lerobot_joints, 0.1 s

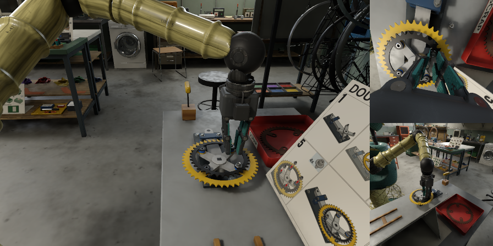R joints 121 -19 -73 112 64 -75 62, 578 -545 966, 0 0 -100, 54 -84 0, 17. Torso joints 507. Base. Camera 75 -714 1312, 74 47 -48, 53 -85 0
{"j1.pos": 121.4, "j2.pos": -19.3, "j3.pos": -73.2, "j4.pos": 112.2, "j5.pos": 63.9, "j6.pos": -74.8, "j7.pos": 62.3, "grip.pos": 15, "t1.pos": 507.0, "forward.pos": 0.0, "left.pos": 0.0, "turn_left.pos": 0.0}

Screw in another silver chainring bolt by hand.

{"j1.pos": 124.9, "j2.pos": -17.5, "j3.pos": -69.3, "j4.pos": 111.2, "j5.pos": 60.8, "j6.pos": -71.6, "j7.pos": 37.4, "grip.pos": 15, "t1.pos": 506.9, "forward.pos": -0.2, "left.pos": 0.0, "turn_left.pos": 0.0}
